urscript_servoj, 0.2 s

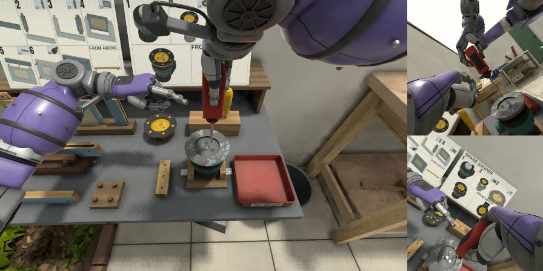R joints 115 29 -77 124 64 -101 88, 437 -17 338, 0 1 -100, 100 2 0, 36, tips 14 21 124, 20 72 125, 4 72 125, -13 63 120. L joints 59 36 -27 83 118 -77 -70, 496 94 233, 1 -64 -77, -1 77 -64, 0, tips 33 -78 94, 29 -110 121, 5 -40 64, -10 -38 59. Torso joints 476. Base. Head 0 50. Camera 140 0 561, 64 0 -77, 0 -100 0
servoj([2.0095, 0.5094, -1.3500, 2.1555, 1.1234, -1.7549, 1.5371]) # right
rq_move(161) # right
set_thumb([0.014, 0.021, 0.124]) # right
set_index([0.020, 0.072, 0.125]) # right
set_middle([0.004, 0.072, 0.125]) # right
set_ring([-0.013, 0.063, 0.120]) # right
servoj([1.0279, 0.6222, -0.4659, 1.4418, 2.0524, -1.3359, -1.2236]) # left
rq_move(255) # left
set_thumb([0.033, -0.078, 0.094]) # left
set_index([0.029, -0.110, 0.121]) # left
set_middle([0.005, -0.040, 0.064]) # left
set_ring([-0.010, -0.038, 0.059]) # left
set_torso([0.476])
set_base([0.000, 0.000, 0.0000])
set_head([0.0006, 0.8801])

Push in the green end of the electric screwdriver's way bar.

servoj([2.0104, 0.5097, -1.3486, 2.1549, 1.1252, -1.7555, 1.5363]) # right
rq_move(201) # right
set_thumb([0.018, 0.063, 0.108]) # right
set_index([0.020, 0.045, 0.115]) # right
set_middle([0.005, 0.057, 0.120]) # right
set_ring([-0.012, 0.062, 0.120]) # right
servoj([1.0256, 0.6233, -0.4651, 1.4436, 2.0522, -1.3345, -1.2239]) # left
set_middle([0.006, -0.040, 0.063]) # left
